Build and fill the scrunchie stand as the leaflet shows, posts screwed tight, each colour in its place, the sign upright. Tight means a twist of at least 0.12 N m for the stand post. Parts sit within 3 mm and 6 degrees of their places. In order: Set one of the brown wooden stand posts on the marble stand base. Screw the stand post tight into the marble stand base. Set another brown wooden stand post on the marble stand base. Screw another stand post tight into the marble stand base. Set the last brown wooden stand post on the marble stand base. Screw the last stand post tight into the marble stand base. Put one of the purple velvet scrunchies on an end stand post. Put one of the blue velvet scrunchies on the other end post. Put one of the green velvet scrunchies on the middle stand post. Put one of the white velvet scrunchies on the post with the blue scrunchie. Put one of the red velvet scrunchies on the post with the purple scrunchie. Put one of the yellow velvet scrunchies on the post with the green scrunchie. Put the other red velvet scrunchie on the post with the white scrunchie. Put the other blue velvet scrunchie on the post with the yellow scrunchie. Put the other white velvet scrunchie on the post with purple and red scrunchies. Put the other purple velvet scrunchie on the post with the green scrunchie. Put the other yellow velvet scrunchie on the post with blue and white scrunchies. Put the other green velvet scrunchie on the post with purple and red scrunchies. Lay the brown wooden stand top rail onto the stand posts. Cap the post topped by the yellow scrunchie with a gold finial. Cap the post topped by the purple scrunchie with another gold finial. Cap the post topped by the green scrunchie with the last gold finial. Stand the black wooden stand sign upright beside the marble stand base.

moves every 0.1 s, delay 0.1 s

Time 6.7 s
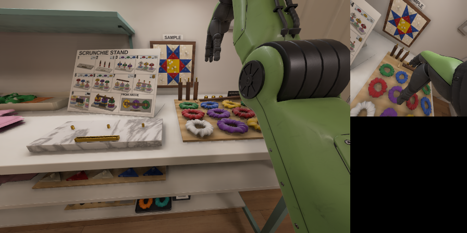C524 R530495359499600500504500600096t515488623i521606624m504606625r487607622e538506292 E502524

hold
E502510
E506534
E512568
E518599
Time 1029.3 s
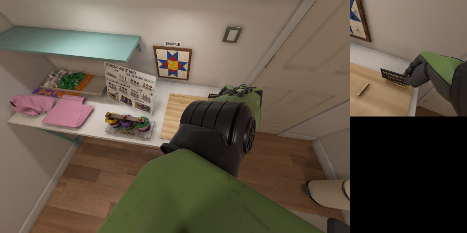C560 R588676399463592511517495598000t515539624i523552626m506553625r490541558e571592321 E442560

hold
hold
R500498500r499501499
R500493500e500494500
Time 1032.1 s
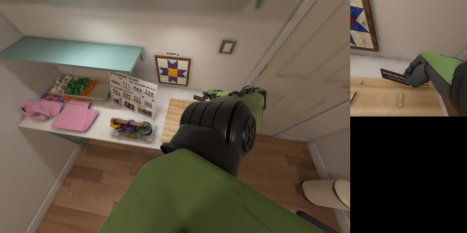C560 R554687398468593519549499587000t515539624i523552626m506553625r489543556e574590319 E442560

R466493479500511500500
R468491476500511500500
R470488474501510500500
R472486472501510499500
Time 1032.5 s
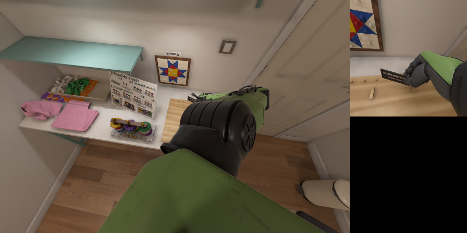C560 R541683389472593525563498578000t515539624i523552626m506553625r489543556e576589318 E442560

R475484470501509499500t504521492i497487495m500492497
R477482469501509500500
R481479470502509500500
R484477470502509500500m498491495
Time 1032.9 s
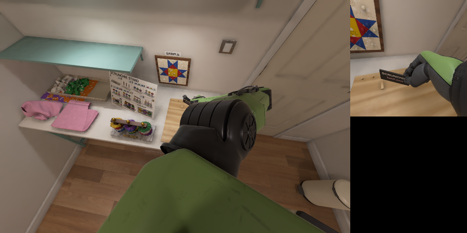C560 R531674376476592530573496568000t516539624i524551626m507553626r489543556e577588317 E442560

R486476470502508499500
R488475470502508499500
R491475471502508499500
R494475472502507499500
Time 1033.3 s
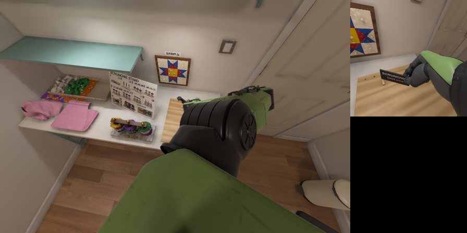C560 R526663364481592536581494559000t515539624i524551626m505553625r489543556e578588317 E442560

R497477475502506499500
R498480480502505500500
R498485486501504500500
R499490491
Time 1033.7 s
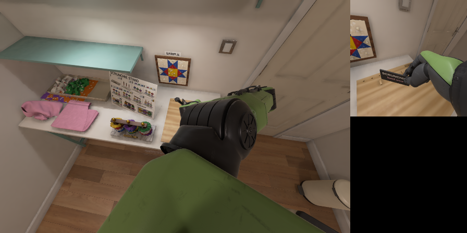C560 R526654355485591539585492552000t515539624i524551626m505553625r489543556e579587316 E442560

R499495495500501500500
hold
hold
hold
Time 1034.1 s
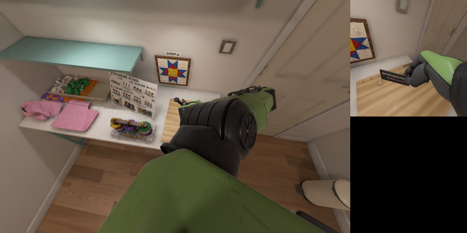C560 R525653354485591539585492551000t515539624i524551626m505553625r489543556e579587316 E442560

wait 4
B500500502
B500500510
B500500521
R499500500 B500500533
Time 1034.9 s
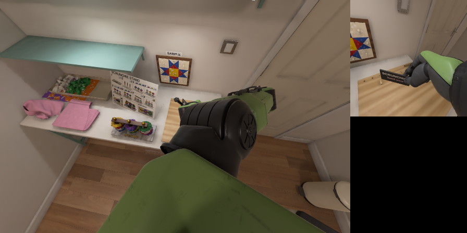C560 R525653354485591539585492551000t515539624i524551626m505553625r489543556e578587316 E442560

B500500544
R498500500 B500500553
B500500561
B500500568
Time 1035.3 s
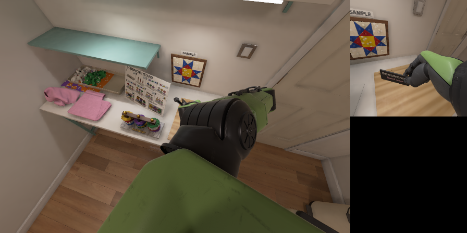C560 R525653354485591539585492551000t515539624i524551626m505553625r489543556e579588316 E442560

Ri496486494 B500500574
R499500500 B500500577
B500500580
B500500581
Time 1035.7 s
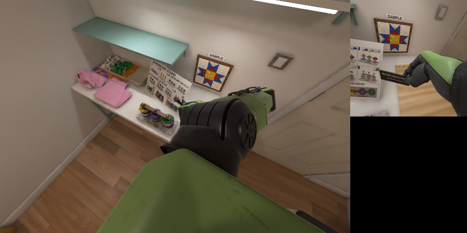C560 R525653354485591539585492551000t515539624i525551626m505553625r489543556e579588316 E442560

B500500580
B500500577
B500500573
B500500567
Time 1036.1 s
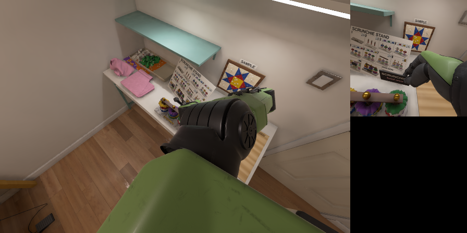C560 R525653354485591539585492551000t515539624i525551626m505553625r489543556e579588316 E442560

B500500561
B500500552
B500500542
B500500532
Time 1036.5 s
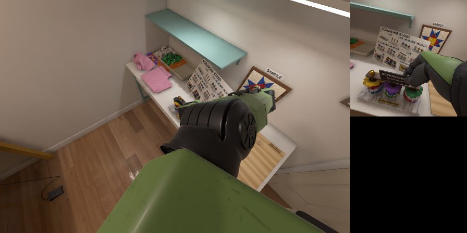C560 R525653354485591539585492551000t515539624i525551626m505553625r489543556e579588315 E442560

R501500499 B500500521
B500500510
R502500500
R501499500
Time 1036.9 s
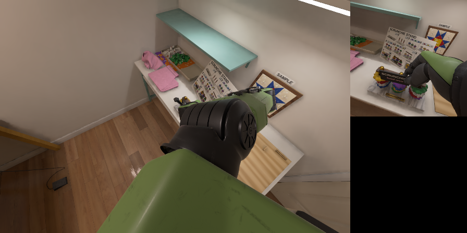C560 R525654354485591539585492551000t515539624i525551626m505553625r489543556e579588316 E442560

hold
hold
hold
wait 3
Ri495486493m501492496
